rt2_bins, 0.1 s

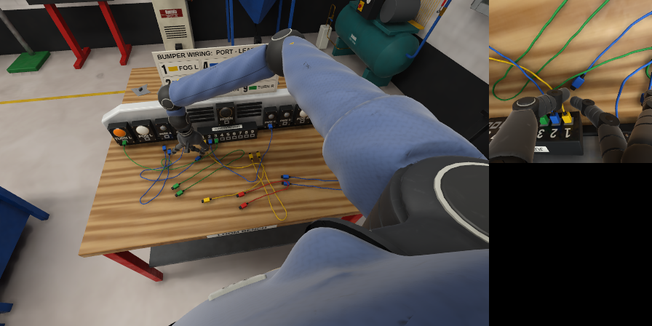R 838 -198 918, 11 -18 -98, 60 80 -8, 58, tips 0 -12 176, 15 126 155, -15 10 178. Base. Head -30 53. Camera 124 -43 1747, 52 -31 -80, -51 -86 0

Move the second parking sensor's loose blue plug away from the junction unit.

0 127 129 127 128 127 123 158 128 128 128 128 128 128 128 128 128 128 128 128 128 128
